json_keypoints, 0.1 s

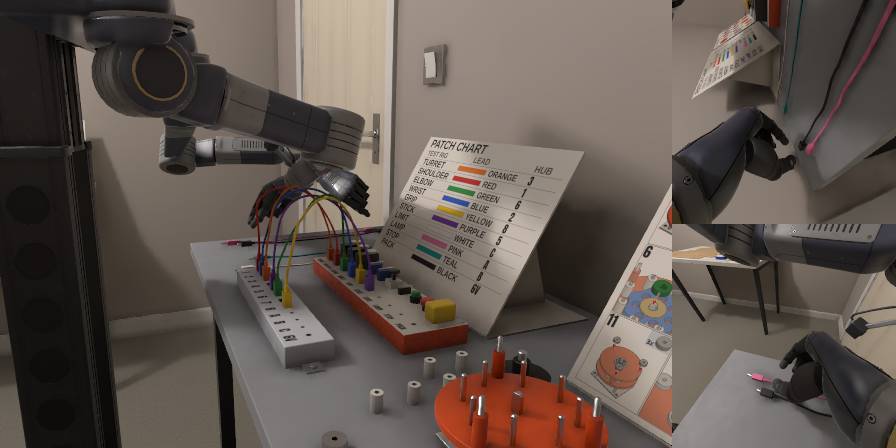R 223 298 54, -58 -9 -81, -15 99 0, 8, tips 15 31 124, 16 64 125, 7 43 74, -10 40 66, -21 39 60. L 504 344 56, 74 12 -66, -16 99 0, 9, tips 15 -30 124, 16 -63 125, 6 -44 75, -10 -40 66, -21 -39 59. Base. Camera 190 -902 316, 19 96 -22, 98 -19 0
{"right": {"points": [292.9, 308.7, 150.5, 225.2, 284.2, 53.5, 220.9, 311.8, 53.6], "thumb": [14.5, 30.6, 124.2], "index": [15.5, 63.8, 125.0], "middle": [6.6, 43.3, 73.7], "ring": [-9.8, 40.2, 65.9], "little": [-21.4, 39.0, 59.6]}, "left": {"points": [415.1, 329.1, 135.7, 501.4, 358.0, 56.1, 506.1, 329.6, 56.2], "thumb": [15.3, -29.7, 124.0], "index": [15.6, -63.2, 125.1], "middle": [6.4, -43.8, 74.6], "ring": [-9.9, -40.3, 66.3], "little": [-21.5, -39.0, 59.3]}, "base": [0.0, 0.0, 0.000]}

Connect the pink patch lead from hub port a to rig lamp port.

{"right": {"points": [274.7, 306.0, 137.6, 204.6, 282.5, 42.1, 200.9, 309.6, 42.1], "thumb": [14.7, 31.1, 124.1], "index": [15.4, 63.6, 125.0], "middle": [6.5, 43.4, 73.8], "little": [-20.9, 39.2, 59.1]}, "left": {"points": [412.8, 331.6, 118.5, 503.2, 360.9, 43.8, 507.9, 332.6, 43.9], "thumb": [15.4, -29.5, 124.0], "index": [15.5, -63.7, 125.1], "middle": [5.6, -43.7, 74.1], "ring": [-10.7, -40.4, 65.9], "little": [-21.2, -38.9, 59.3]}, "base": [0.0, 0.1, 0.000]}
